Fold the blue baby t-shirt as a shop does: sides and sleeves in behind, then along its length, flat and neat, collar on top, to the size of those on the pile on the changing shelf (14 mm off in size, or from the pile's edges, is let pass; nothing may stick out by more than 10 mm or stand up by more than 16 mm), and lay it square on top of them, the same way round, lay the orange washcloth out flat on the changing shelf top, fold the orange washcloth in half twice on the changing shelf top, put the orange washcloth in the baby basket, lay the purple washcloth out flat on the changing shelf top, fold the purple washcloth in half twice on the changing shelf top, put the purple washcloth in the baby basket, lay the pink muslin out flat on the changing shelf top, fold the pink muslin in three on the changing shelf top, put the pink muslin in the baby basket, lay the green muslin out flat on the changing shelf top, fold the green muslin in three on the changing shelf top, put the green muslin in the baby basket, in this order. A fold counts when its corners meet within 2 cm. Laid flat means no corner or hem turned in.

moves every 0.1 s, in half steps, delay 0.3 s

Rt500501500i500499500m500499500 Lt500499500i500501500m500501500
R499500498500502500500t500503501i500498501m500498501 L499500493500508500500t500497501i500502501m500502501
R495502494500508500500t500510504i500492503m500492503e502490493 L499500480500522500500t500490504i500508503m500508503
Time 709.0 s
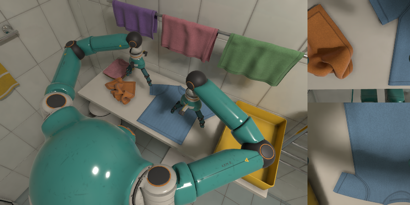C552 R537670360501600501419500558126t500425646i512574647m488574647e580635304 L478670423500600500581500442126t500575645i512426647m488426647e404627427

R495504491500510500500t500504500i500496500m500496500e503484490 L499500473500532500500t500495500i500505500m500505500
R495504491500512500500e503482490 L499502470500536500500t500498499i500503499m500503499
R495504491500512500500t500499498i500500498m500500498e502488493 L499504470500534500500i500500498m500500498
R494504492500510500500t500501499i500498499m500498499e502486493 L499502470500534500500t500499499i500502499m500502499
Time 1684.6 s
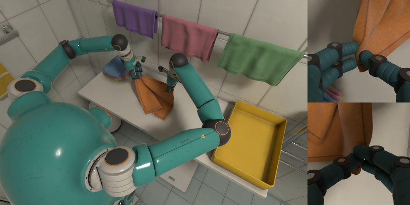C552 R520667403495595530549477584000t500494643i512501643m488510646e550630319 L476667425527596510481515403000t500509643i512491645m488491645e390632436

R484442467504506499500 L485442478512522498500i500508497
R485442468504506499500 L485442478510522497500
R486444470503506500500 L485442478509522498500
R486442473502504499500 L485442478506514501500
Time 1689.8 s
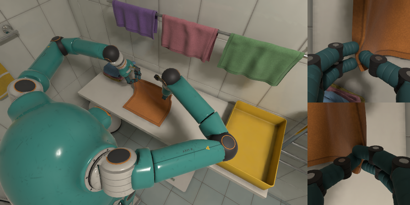C552 R519672397504590544556461573000t500495643i512500643m488510646e553634309 L474672424537590524458540418000t500509643i512492645m488491645e383627437

R517532528 L515532529
R518530526 L517532528
R517532525 L516532526
R516530526 L516530526
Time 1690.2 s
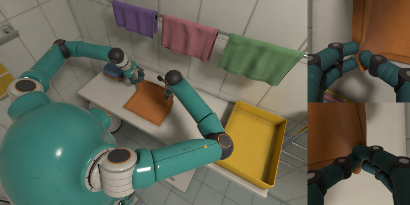C552 R523680404505589545556461573000t500495643i512500643m488510646e552638312 L479679430537590524459539418000t500509643i512492645m488491645e384632436

R516528526498500501500 L516528526498500501500
R514528524496500501500 L514526524497500502500
R516526523496500501500 L513526523495502504500
R516524523495498504500 L512526524495502504500
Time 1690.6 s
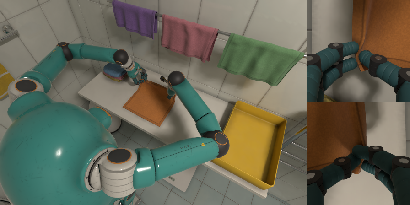C552 R526686410504590544556461573000t500495643i512500643m488510646e550642315 L482686436537590524458539418000t500509643i512492645m488491645e387635436

R516524523495498504500 L512526524494502502500
R513524523495498504500 L514526524494502502500
R514524524491498505500 L514526524491502505500
R516524523488498507500 L513522523488502507500
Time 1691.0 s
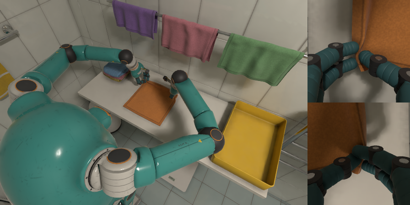C552 R529692414502591540556466576000t500494643i512500643m488510646e548643319 L485692441535592520457535417000t500509643i512492645m488491645e390637435

R510516515 L508512514
L502504506
R500498500500500500500
hold
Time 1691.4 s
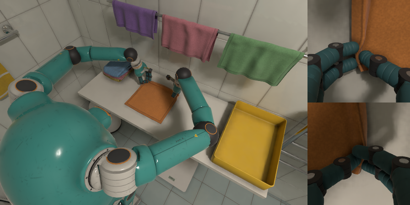C552 R532697419497594534556473578000t500494643i512500643m488510646e544644325 L488696445532594513454527415000t500509643i512492645m488491645e394639434

Lt500490496
Lt500491497i500507497m500507498
R503500500t500506497i500501500m500491496 L502500503498500501500t500493498i500506498m500505499
R504500505498500501500t500497501i500508503m500498499 L502500506t500494497i500505498
R505498506t500490502i500514504m500504500 L503498508498502501500t500497499i500502499m500503499
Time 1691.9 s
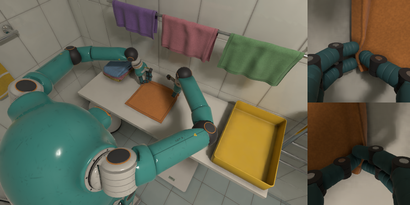C552 R532696419497594534556473578000t500494643i512500643m488510646e544644325 L488696445532594513454527415000t500509643i512492645m488491645e394639434

R505498506497500500500 L503498508498502501500t500503500i500497500m500498500
R504498505497500500500t500487502i500517503m500509500 L505498506498500501500t500510502i500490501m500491501
R502498506497498502500t500494501i500512501m500504500 L504496505498500501500t500508502i500493501m500493501
R502498506t500490500i500515500m500508500 L504496505498500501500t500512501i500489501m500489501
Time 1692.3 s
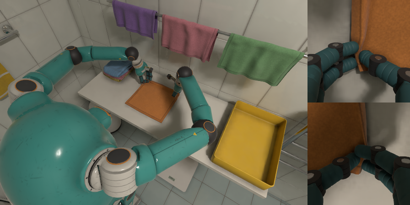C552 R533696420497594533556474579004t500489644i512508645m488512646e544644327 L489696446531594512453526415001t500509644i512491646m488491646e395639434

R502496506t500494500i500505500m500504500 L504494505498500501500t500505500i500496500m500496500
R502490503502502499500t500495500m500505500 L502492503500500500500t500506500i500494500m500494500
R502484503505502496500t500497500i500499500m500504500 L502486503503500498500t500504500i500496500
R501480502505502496500t500499500 L501480502508498497500i500496500m500496500
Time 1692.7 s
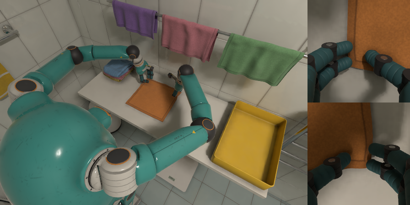C552 R533696421495595532556476580026t500478645i512524647m488519646e543643329 L489696447530595510453524415022t500520645i512481647m488481647e397638434

R500478503505502496500 L501476502508498497500
R498476501506500498500 L498476501505498496500
R499476498508500497500 L500476500505498496500
R500474497506502495500 L499474498508498497500
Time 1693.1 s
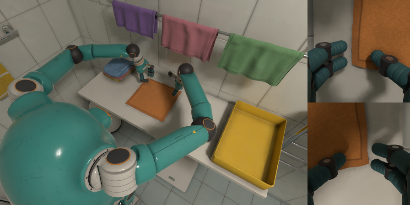C552 R534692422498594534556473578032t500475645i512524647m488524646e544641328 L490692448532594514454528416031t500524645i512477647m488477647e396636434

R499474496505502496500 L499474496
R498484497 L498484497503500498500
hold
R501500502
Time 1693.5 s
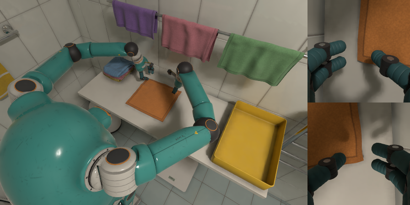C552 R534687422501592538556468576032t500475645i512524647m488524646e545640326 L490687448534593518456532416032t500525645i512476646m488476647e395635435

hold
hold
hold
hold
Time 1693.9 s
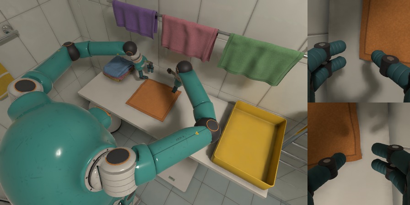C552 R534686421501592539556467576032t500475645i512524647m488524646e546639325 L489685448535592519456534417032t500525645i512476646m488476647e394634435

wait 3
R504514505493498508500i500499500 L501512504490502503500
R506528508487496516500t500504499i500496499m500497499 L501526507479504506500t500496499i500503499m500503499
R506532511482494519500t500503500i500497500m500497500 L502532509475506507500t500497500i500503500m500503500
R505526509484494518500t500504499i500496499m500497499 L501526507475506507500t500496499i500503499m500503499
R504522505488496514500t500501500i500499500m500499500 L501522504483504504500t500500501i500501501m500501501
